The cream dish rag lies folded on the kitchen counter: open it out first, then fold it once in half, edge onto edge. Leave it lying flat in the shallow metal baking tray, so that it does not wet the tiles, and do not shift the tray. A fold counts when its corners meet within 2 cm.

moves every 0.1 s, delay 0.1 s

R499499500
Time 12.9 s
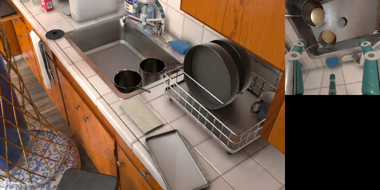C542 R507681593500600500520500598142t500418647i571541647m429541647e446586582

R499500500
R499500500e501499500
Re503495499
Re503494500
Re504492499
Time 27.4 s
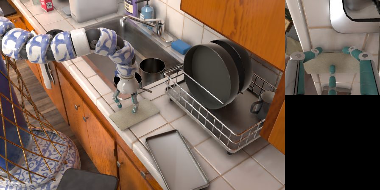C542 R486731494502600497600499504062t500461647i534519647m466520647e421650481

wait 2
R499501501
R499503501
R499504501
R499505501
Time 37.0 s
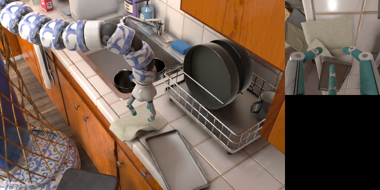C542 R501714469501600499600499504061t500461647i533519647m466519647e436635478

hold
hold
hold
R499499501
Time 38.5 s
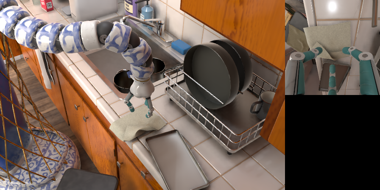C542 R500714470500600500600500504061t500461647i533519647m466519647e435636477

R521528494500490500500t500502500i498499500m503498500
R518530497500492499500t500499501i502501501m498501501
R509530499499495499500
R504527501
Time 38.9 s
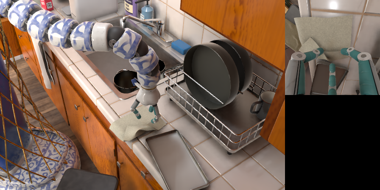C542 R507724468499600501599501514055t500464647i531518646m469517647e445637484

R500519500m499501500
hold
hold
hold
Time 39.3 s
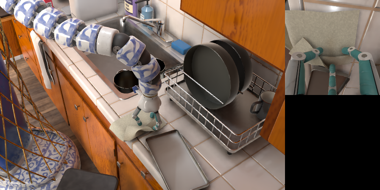C542 R507730468500600501599500516058t500463647i532518647m468518647e446639486

hold
hold
hold
R500498501
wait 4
R500500501
R500502501
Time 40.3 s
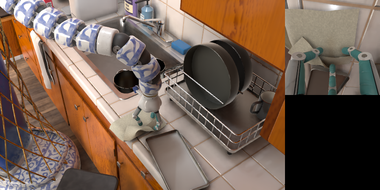C542 R508730468500600500599500516058t500463647i532518647m468519647e447639486

R499503501
R499504501
R498505501
R499505501
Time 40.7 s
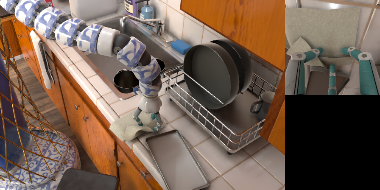C542 R508732468500600500599500516058t500463647i532518647m468519647e447639487

R498505502
R499505502
R499499501
R499498501
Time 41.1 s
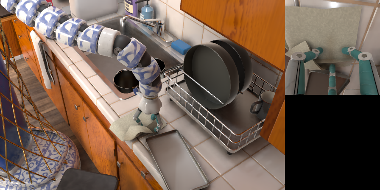C542 R508732468501600500599499516058t500463647i532518646m468518647e448639487

Ri500501500
hold
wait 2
R498500502t500494500i506504500m495504500
R498500505500501501500i507504500m494504500
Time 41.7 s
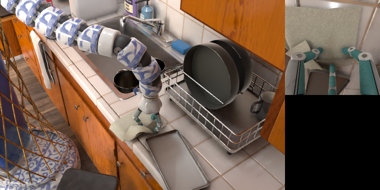C542 R508732468500600500599500516058t500463647i532519646m468519647e448639487

R498500509500502501500t500494500i508505500m493504500
R498500511500503500500t500490500i511507500m489506500
R498501512500504500500t500490499i510506500m490505499
R497500512500504500500t500485499i515509499m486508499
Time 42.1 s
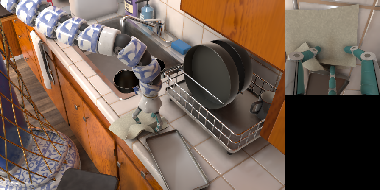C542 R508732470500600500599500513078t500454647i541524646m459524647e447640489

R498500511500504500500t500488499
R498500511500504500500t500483499i516509499m486509499
R498500511500504500500t500486499i513508499m489507499
R497500511500504500500t500492500i515509498m487509498
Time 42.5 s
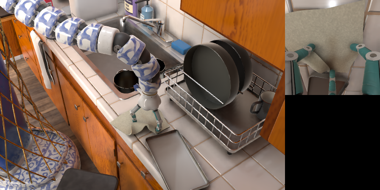C542 R507733474500600500600500508112t500436646i555532646m445532646e446640490

R497500511500503500500t500499501i512506498m490506498
R497500511500503500500t500496501i513507497m488507498
R498500510500503500500t500497501i505502500
R498500507t500497501i496497502m501499502
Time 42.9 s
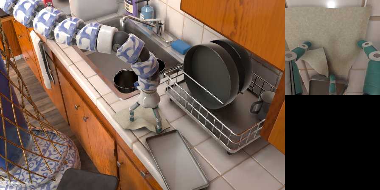C542 R506733477500600500600500504139t500429646i571541644m431541644e445641492

Ri491495503m507495503
R499500502500501500500t500502501i494496503
Rt500507501i491495504m511493504
Rt500513501i485492504m516490504
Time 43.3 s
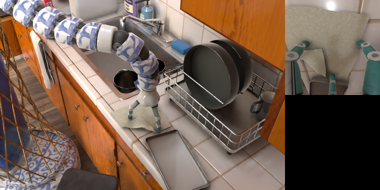C542 R506733478499600500600501502133t500427647i565537646m434538646e445641492

R499501501t500518502i477487504m523486504
Rt500515501i479488502m522488502
Rt500508500i488493501m513493501
Rt500501499i498499499m503499499
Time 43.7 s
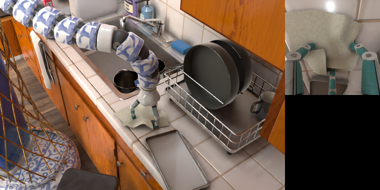C542 R506732478500600500600500502093t500444649i547527650m453527649e445641492

R499498501500500500500i502501499m499501499
R499492501t500494500i506503499m494503500
R499485501t500487499i512507498m487507499
R499476500t500484499i514508498m485508498
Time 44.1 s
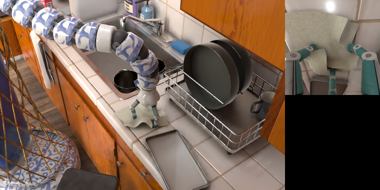C542 R506731479500600500600500502099t500441648i550529649m451529649e443641491

R499473500t500488499i511506498
R499480501
hold
Rm499501500
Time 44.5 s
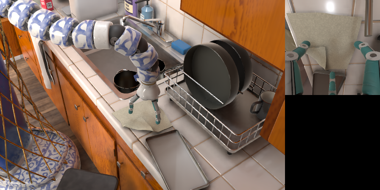C542 R506723478500600500600500502128t500427647i562536647m438535647e442638488

Rt500501500
Rt500501500
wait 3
R498499501
hold
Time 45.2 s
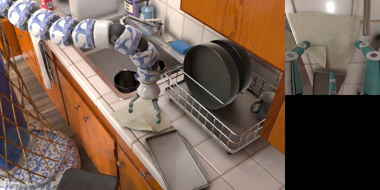C542 R506723478500600500600500502128t500428647i563536647m437536647e442638488

hold
hold
R498499502499503500500t500502500i498499500m502499500
R497499503499507500500t500512500i490494500m510494500
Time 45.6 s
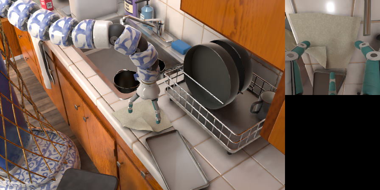C542 R506723478500600500600500502128t500428647i563536647m437536647e442638488

R497499503499510500500i490494500m510494500
R497499503499510500500t500509500i490494500m510494500
R497499504499510500500t500505500i490494500m510494500
R496499503499511500500i490494500m510494500
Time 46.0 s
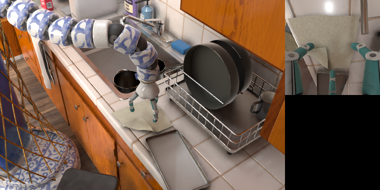C542 R505723479500600499600500491103t500440647i551529647m449530647e441638489

R496499503498513500500t500505500i490494500m510494500
R496499503498514500500t500507500i489494500m510494500
R496499504498514500500t500509500i489494500m510494500e498503501
R496498505498514500500t500509500i489494500m510494500e497504499
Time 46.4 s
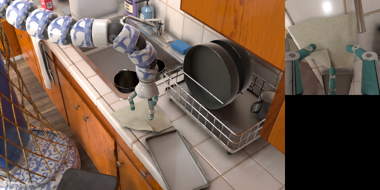C542 R504723479499600497597500476079t500447647i539522647m461522647e440638490

R496499504498515499500t500510500i495498500m509495500e497502501
R496499503499515499500t500512500i495498500m505498500e498499502
R496499503499515500500t500512500i497498500m503498500e499499503
R495499503499515500500t500503499i494496499m505497499e497502499
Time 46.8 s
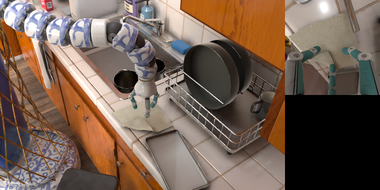C542 R503723480500600496591499459057t500460647i531518647m470517647e439638490

R495499504498515500500t500508497i486492495m514492495e497505498
R495499504498515500500t500504499i497498499m503498499e496504499
R495500504498514500500t500509499i494497498m506497498
R495501503499514500500t500499502i507504503m493504503
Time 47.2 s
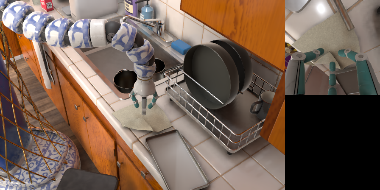C542 R502723481499600494583498444039t500468645i522513644m478513644e438640490

R496502502499512500500t500498501
R497503502499511500500
R497503503499510500500
R497504503499510500500
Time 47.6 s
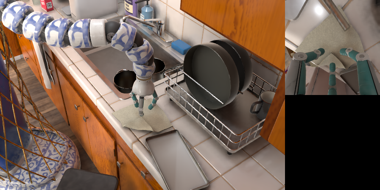C542 R501724482498600493573497432048t500467646i528516647m472516647e438640491

R497505503499508500500
R498506502
R499507502
R499508501
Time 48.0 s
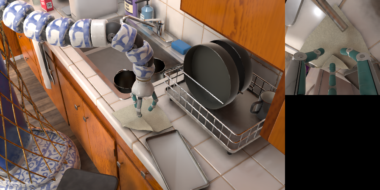C542 R500727482497600492567497426049t500467646i528516647m472516647e438641492

R499508501
R498508501
R499505501
hold
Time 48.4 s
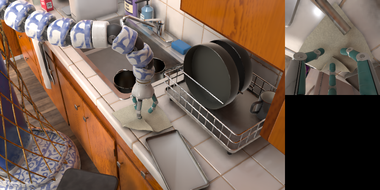C542 R500730482497600492567497426049t500467646i528516647m472516647e438642493

R499500501
hold
hold
R499500501
R499502501
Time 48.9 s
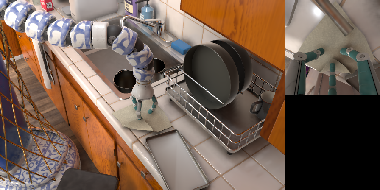C542 R500730482497600492567496426049t500467646i528516647m472516647e438642493

R499504501
R499504501
R499504501
R499504502
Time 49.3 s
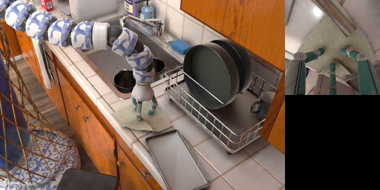C542 R500732482497600492567496426049t500467646i528516647m472516647e439643494

R499505502
R499499501m499501500
R499498501i501501500
hold
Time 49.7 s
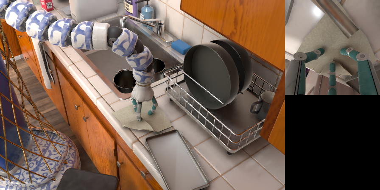C542 R500732482497600492567496426049t500467646i528516647m472516647e439643494

hold
Rm499501500
Rt500499501
Rt500494501i506503500m494503500
R498500501500501499500t500494500i507504500m493504500
R497500499501501499500t500494500i508504500m493504500
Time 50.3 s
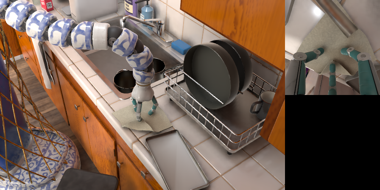C542 R500732482497600492567496426057t500464647i531518646m468519647e438643494

R495501498t500489499i511506499m489506499
R494501497502500499500t500490500i510506500
R494500498t500484499i514508499m487507499
R495500497t500487499i513507499m489506499
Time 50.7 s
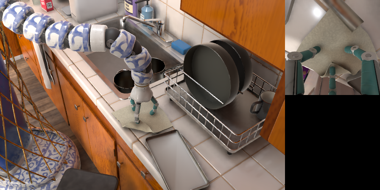C542 R499732481498600494567497426079t500453646i541523646m458524646e436644490

R495500497501500499500t500482499i516510499m486508499
R496500497t500486499i514509499m488507499
R496499497t500484499i516510499m487508499
R496499498501500500500t500487499i513509499m490506499
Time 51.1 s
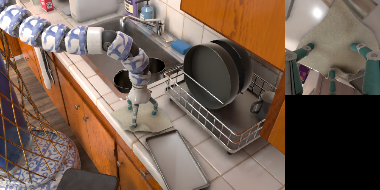C542 R497732480499600495567497426114t500435645i556532645m443533645e433645487

R496499498t500487499i514509498m489506499
R495500498
R495500497t500496501i511506498m490505499
R495500497t500502502i501500501m492504499
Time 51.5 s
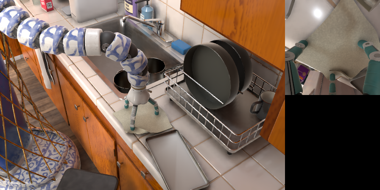C542 R496733479499600496567498426142t500422644i570541644m432539644e432645485

R495500497501500499500t500499502i499499503m491505499
R495501497i496497503m498501501
R496502498t500499501i497498502m505497503
Ri496498502m508496503
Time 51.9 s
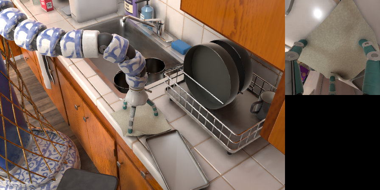C542 R494733478499600497567498426142t500420646i570540645m426543644e430646483

R499501501t500502501i495498502m506496503
Rt500506502i491495503m509495504
Rt500509503i488493504m512493505
Ri488494503
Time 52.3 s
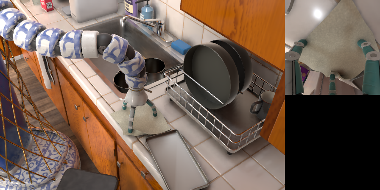C542 R494732477500600497567498426138t500423647i566538647m432539647e430646482

Ri491495503
Rt500504501i494497502
Rt500503500i497498501m504498501
R499497501t500502500i498499501m502499501
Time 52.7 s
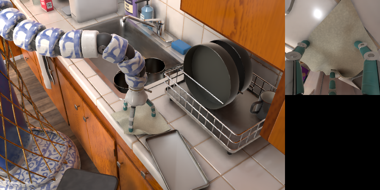C542 R494732477500600497567498426130t500426648i562536648m436537649e430646482

R499490502t500499500i501500500m500500499
R499482502t500496499i504503499m497501499
R500472503500500500500t500495499i506504498m495502498
R500469502
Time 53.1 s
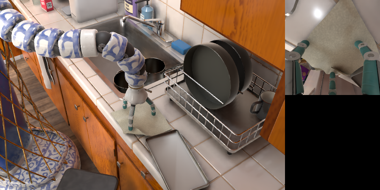C542 R494727477500600496567497426136t500423647i565538648m434538648e429643480

R499478501t500498499
Re502501496
Ri501500500
hold
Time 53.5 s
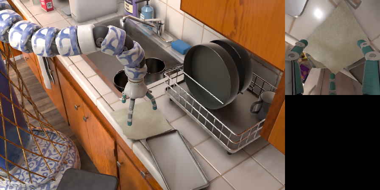C542 R494722477499600496567498426141t500422647i568539647m432539647e429642478

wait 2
R499499501
Rt500501501m501500500
R498500502500498500500t500513500i490494500m510495500
R496500504500493500500t500512500
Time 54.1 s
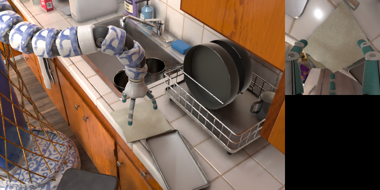C542 R494722478499600497567498426140t500422647i568539647m433539647e429642478

R494500506499490500500t500510499i491495499m509495499
R494500507499488500500t500505499i491495499m509495499
R494500508500487500500t500504500i491495500m509494500
R494500508500487500500t500505500i490494500m510494500
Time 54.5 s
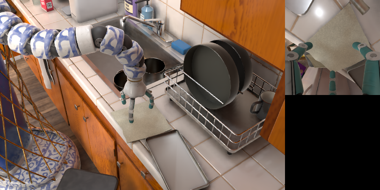C542 R493722479500600496575497434110t500436646i554531647m446531646e427643477

R494500508500487500500t500506500i489494500m511494500
R493501507500488500500t500508500i490494500m510494500
R493501507500488501500t500508500i490494500m510494500
R493502506500488501500t500509500i491495500m509495500
